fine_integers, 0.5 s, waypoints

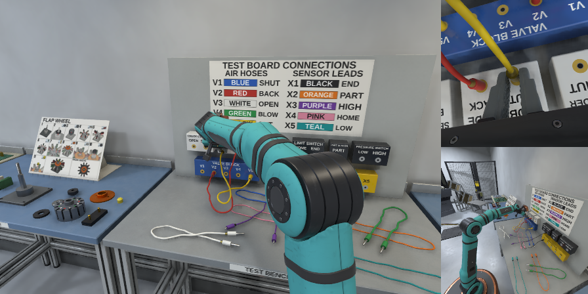R 872 308 190, 76 -10 -64, 12 99 0, 14. Base. Camera -167 163 563, 93 14 -33, 14 -99 -1
87234,30801,18974,1404,22630,-683,1368,0,0,0

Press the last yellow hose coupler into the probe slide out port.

88506,30540,18926,1296,22645,-649,38,8,4,-1
